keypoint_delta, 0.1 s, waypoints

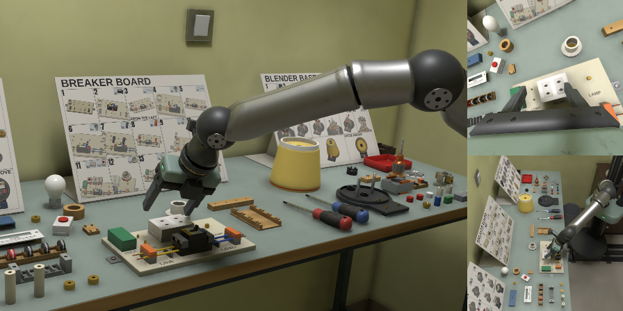R -92 423 1110, -38 83 40, 88 20 42, 77. Camera 500, 2 27 96, 100 -9 0

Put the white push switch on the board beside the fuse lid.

R493486505485482507487518465
